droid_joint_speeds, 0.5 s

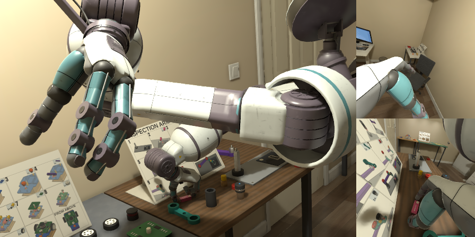R joints 106 -7 -104 79 -108 115 18, 649 170 21, 34 -8 -94, -23 -97 -1, 36, tips 21 19 153, 22 97 155, 8 55 93. L joints 126 34 50 119 -97 -62 40, -49 818 583, -8 71 -70, 99 10 0, 119, tips 21 14 152, 30 -130 154, 6 -130 154. Torso joints 436. Base. Camera -489 946 720, 79 -55 -27, -59 -80 -10

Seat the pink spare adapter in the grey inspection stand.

[0.00, 0.00, 0.00, 0.00, 0.00, 0.00, 0.00, 0.79, 0.002, 0.014, 0.000, 0.000, -0.017, 0.000, 0.000, 0.000, 0.000, 0.00, 0.00, 0.00, 0.00, 0.00, 0.00, 0.00, 0.00, 0.000, 0.000, 0.000, 0.000, 0.000, 0.000, 0.000, 0.000, 0.000, 0.000, 0.000, 0.000, 0.000]
